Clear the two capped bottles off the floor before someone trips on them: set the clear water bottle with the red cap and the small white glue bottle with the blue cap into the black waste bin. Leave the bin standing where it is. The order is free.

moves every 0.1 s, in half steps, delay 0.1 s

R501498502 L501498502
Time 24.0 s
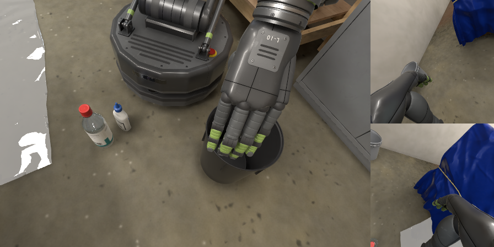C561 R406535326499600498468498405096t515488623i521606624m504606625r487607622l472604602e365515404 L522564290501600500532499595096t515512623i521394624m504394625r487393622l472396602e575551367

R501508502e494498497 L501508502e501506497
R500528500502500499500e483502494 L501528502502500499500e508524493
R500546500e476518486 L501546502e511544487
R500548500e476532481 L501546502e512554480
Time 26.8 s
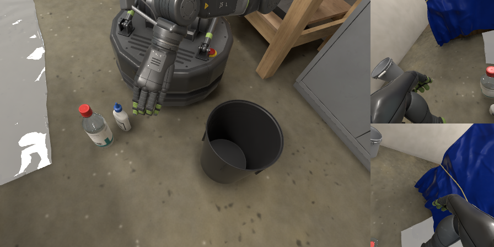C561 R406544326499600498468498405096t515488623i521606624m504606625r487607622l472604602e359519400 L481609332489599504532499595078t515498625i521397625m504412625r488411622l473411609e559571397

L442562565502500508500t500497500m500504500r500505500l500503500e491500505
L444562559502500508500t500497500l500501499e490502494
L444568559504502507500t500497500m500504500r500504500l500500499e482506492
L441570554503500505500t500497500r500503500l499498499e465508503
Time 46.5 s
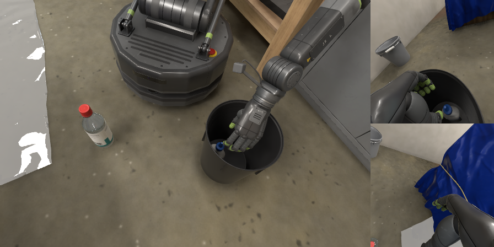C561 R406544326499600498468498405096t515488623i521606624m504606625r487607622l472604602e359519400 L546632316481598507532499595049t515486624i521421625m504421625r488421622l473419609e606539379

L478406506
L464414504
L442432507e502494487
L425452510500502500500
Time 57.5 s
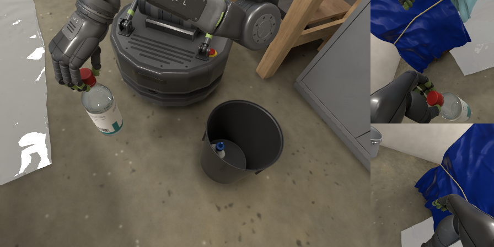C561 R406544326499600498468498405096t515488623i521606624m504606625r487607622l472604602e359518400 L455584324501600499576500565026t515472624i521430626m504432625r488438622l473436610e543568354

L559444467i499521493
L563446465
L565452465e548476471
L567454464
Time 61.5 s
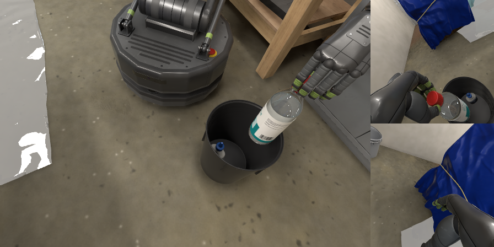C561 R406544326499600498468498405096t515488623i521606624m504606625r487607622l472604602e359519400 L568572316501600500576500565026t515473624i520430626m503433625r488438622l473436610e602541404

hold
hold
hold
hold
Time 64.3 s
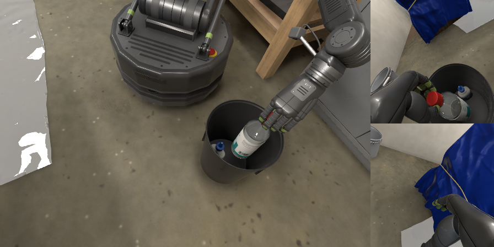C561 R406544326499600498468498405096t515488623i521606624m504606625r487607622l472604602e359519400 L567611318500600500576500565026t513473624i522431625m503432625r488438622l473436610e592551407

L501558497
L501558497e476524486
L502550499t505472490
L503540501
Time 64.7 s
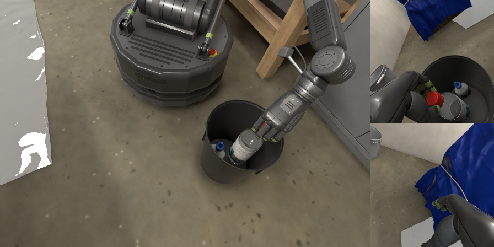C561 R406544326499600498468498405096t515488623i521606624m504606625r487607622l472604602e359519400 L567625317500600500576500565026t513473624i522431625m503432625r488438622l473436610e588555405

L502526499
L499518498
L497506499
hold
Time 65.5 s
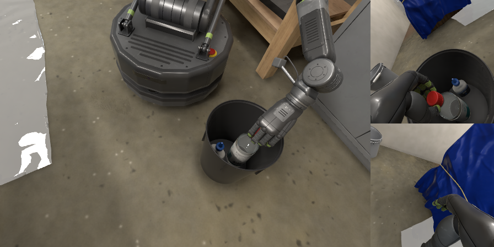C561 R406544326499600498468498405096t515488623i521606624m504606625r487607622l472604602e359519400 L567631317501600500576500565026t514473624i522431625m503433625r488438622l473436610e585558403

L501494502
L501500502
L499504503
L498508501
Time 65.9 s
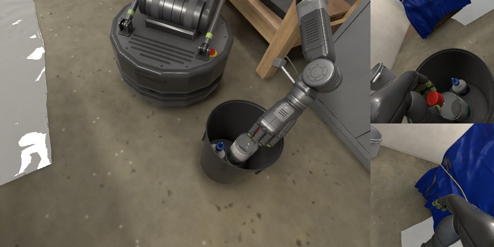C561 R406544326499600498468498405096t515488623i521606624m504606625r487607622l472604602e359519400 L567633317501600500576500565026t514473624i522431625m503433625r488438622l473436610e585558403

L498506501
L498506501
L498504501
L498504501
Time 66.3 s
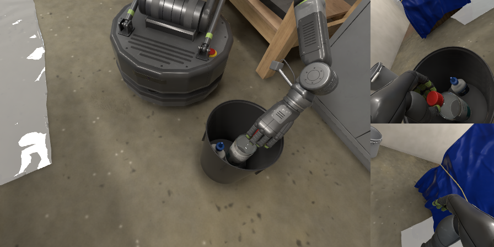C561 R406544326499600498468498405096t515488623i521606624m504606625r487607622l472604602e359519400 L567635317501600500576500565026t514473624i522431625m503433625r488438622l473436610e584559402

L498502501t505471490i498522493
L497502499
L497500499
L498498501
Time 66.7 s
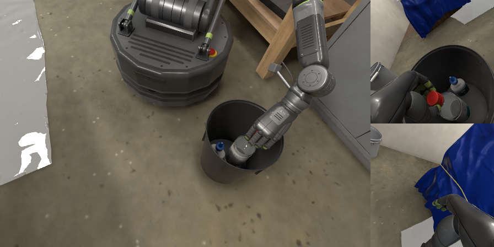C561 R406544326499600498468498405096t515488623i521606624m504606625r487607622l472604602e359519400 L566637317501600500576500565026t516473624i520431626m503433625r488438622l473436610e583560402

L501498502
L501500502
L500500500
L499500498
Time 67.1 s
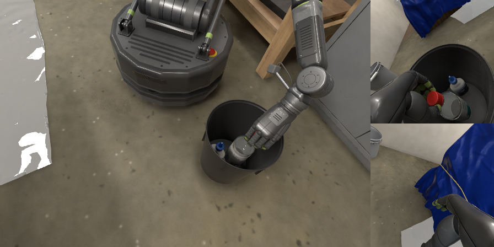C561 R406544326499600498468498405096t515488623i521606624m504606625r487607622l472604602e359519400 L566638317501600500576500565026t516473624i520431626m503433625r488438622l473436610e583560401

L500504500
L500494500t502471490i500522493m501508497
hold
hold
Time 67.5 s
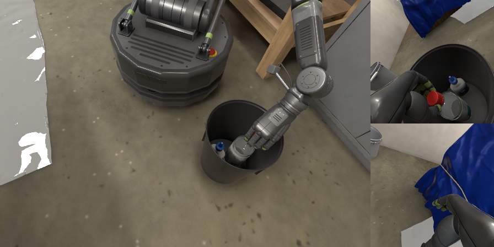C561 R406544326499600498468498405096t515488623i521606624m504606625r487607622l472604602e359519400 L566638317501600500576499565026t516473624i520431626m504433625r488438622l473436610e583560401

L500494500
hold
Lt501471489
L500498500t501474491i499520494m501507497
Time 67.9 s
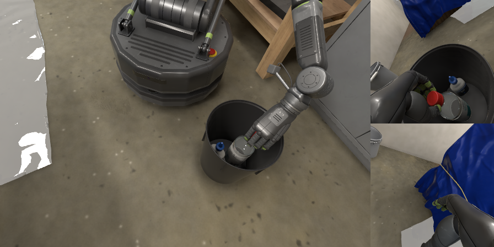C561 R406544326499600498468498405096t515488623i521606624m504606625r487607622l472604602e359519400 L566638317501600500576499565026t516473624i521431626m504433625r488438622l473436610e583560401

Lt500488497i500509498m500503499
Lt501500500i500499500m500501500
Lt501501500i500499500m500499500r500499500l500499500
Lt501501500i500498500m500498500r500498500l500498500
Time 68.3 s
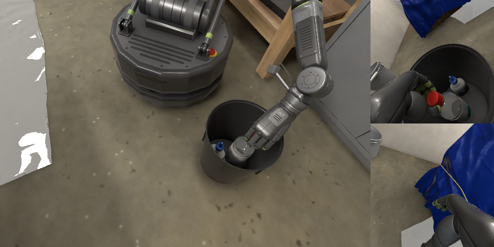C561 R406544326499600498468498405096t515488623i521606624m504606625r487607622l472604602e359519400 L566638317501600500576500565029t515475625i521430626m504432626r488438622l473436610e583560401

Lt500501500i500498500m500498500r500497500l500496500
Lt500503500i500496500m500496500r500495500l500495500
Lt500510500i500492500m500491500r500487500l500488500
Lt499516499i500488500m500487500r500488500l500483500
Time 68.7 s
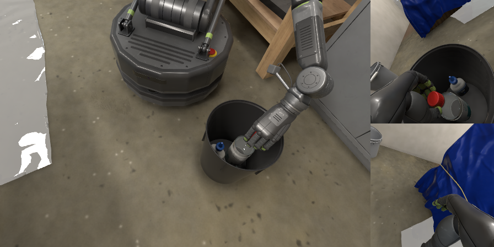C561 R406544326499600498468498405096t515488623i521606624m504606625r487607622l472604602e359519400 L566638317501600500576500565038t516479625i521425626m504427626r488431622l472430610e583560401

Lt499512500i500492500m500491500r500489500
Lt499505500i500497500m500495500r500491500l500492499
Lt500499500
hold
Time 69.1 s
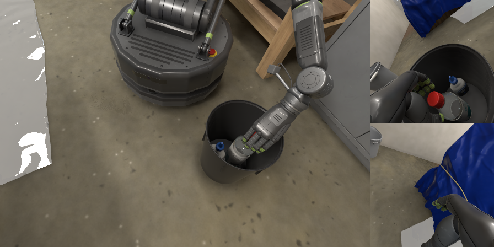C561 R406544326499600498468498405096t515488623i521606624m504606625r487607622l472604602e359519400 L566638317501600500576500565058t515490625i521417626m504418626r488419622l472416609e583560401

hold
L501492502
L501482502
L501470502
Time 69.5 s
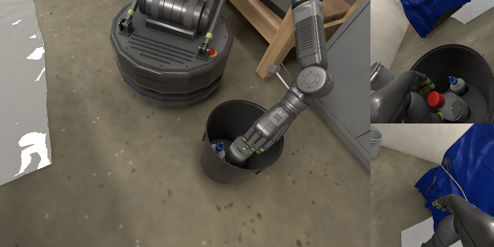C561 R406544326499600498468498405096t515488623i521606624m504606625r487607622l472604602e359519400 L566637317501600500576500565056t515489624i521418626m504418626r488417622l472415609e583560401

L502462499
L502452499
L500444500
L498434501
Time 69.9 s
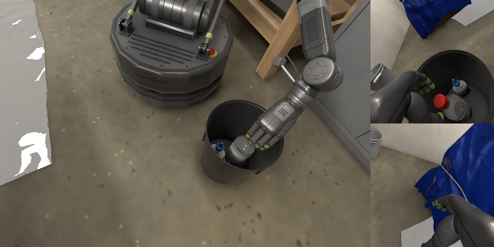C561 R406544326499600498468498405096t515488623i521606624m504606625r487607622l472604602e359519400 L566629317501600500576500565056t515489624i521418626m504418626r488417622l472415609e586557403

L496428497t500502500i500498500m500497500r500498500l500499500
L494426497
L491428496t500502500i500498500r500498500l500498500e515486506
L488426495t500503500i500497500m500497500r500497500l501499501e512490500
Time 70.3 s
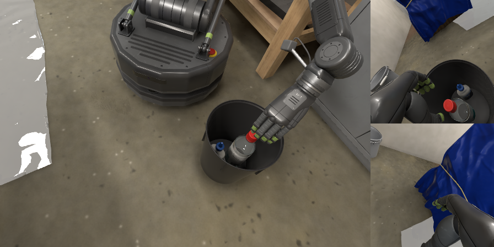C561 R406544326499600498468498405096t515488623i521606624m504606625r487607622l472604602e359519400 L565616317501600500576500565060t515490624i521416626m504415626r488415622l472414609e590553405

L485424490l500497500
L481426483t500505500i500495500m500496500r500496500l500496499
L476430481t500503500i500497500m500498500
L470436480t500505500i500496500m500496500r500495500l500494498
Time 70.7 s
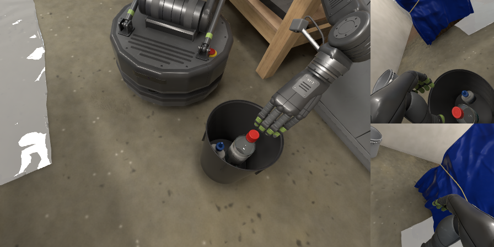C561 R406544326499600498468498405096t515488623i521606624m504606625r487607622l472604602e359519400 L562601314501600500576500565067t515494624i521412626m504412626r488412622l473413610e593551404

L466440480t500503500r500497500
L465452478t500505500i500495500m500495500r500495500l499493498
L466460476t500503500i500497500m500497500r500497500
L468468476t500505500i500496500m500496500r500496500l500496498
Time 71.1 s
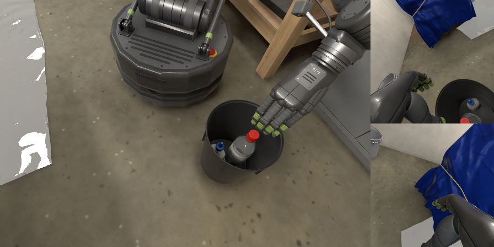C561 R406544326499600498468498405096t515488623i521606624m504606625r487607622l472604602e359519400 L555590309501600500576499565077t515499624i521407626m504407626r488406622l472407608e596551396

L473472481m500497500
L480478486t500504500i500496500m500495500r500496500l500495498
L485484490
hold
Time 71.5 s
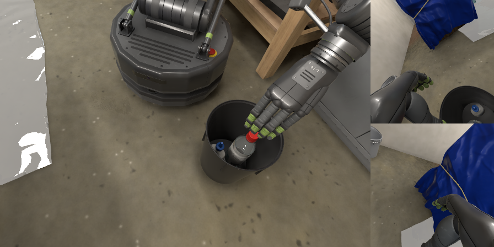C561 R406544326499600498468498405096t515488623i521606624m504606625r487607622l472604602e359519400 L551586306501600500576499565085t515504624i521403626m503403626r488403622l473404607e596551392

L497496499
hold
hold
hold
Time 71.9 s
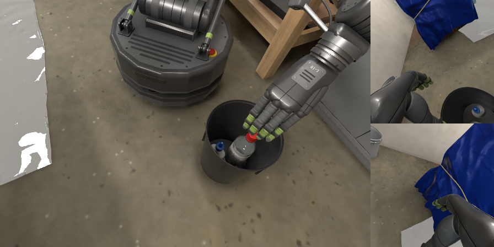C561 R406544326499600498468498405096t515488623i521606624m504606625r487607622l472604602e359519400 L550586305501600500576500565087t515504624i521402626m503402626r488402622l472402605e596551390

hold
hold
hold
hold
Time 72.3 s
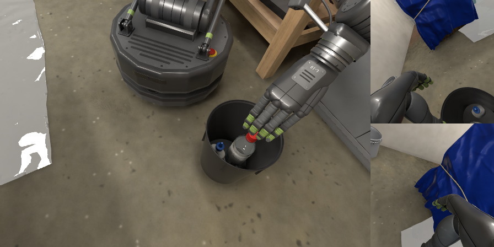C561 R406544326499600498468498405096t515488623i521606624m504606625r487607622l472604602e359519400 L550586305501600500576500565087t515504624i521402626m503402626r488402622l472402605e596551390

done
